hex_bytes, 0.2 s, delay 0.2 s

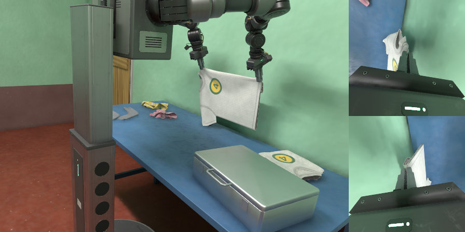R 447 177 1339, 33 91 24, -74 41 -53, 4. L 190 177 1696, 33 91 24, 74 -41 53, 4. Base. Camera 541, 2 29 96, 100 -8 0

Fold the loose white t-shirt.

8029317C7800800800F4B8036CF7CD800800800F46800800800
